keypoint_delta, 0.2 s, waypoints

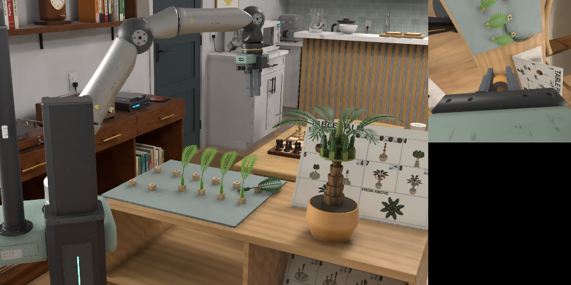R 127 315 1633, 5 100 -6, 67 1 75, 26. Base. Camera 686, 0 28 96, 100 -2 0

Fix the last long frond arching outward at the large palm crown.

R517532523490500501505500484 B500500500
